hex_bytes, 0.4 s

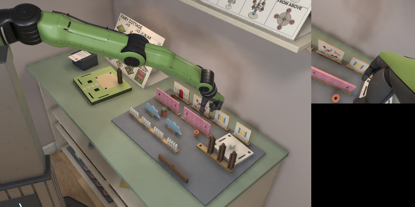R 227 857 976, -17 98 -3, 81 16 57, 27, tips 14 18 124, 15 75 125, 7 44 74, -10 40 66. Base. Camera 1859, 1 64 77, 100 -1 0

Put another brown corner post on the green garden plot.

80F802800800800800B898008008008008008008008008008008008002997D88C3
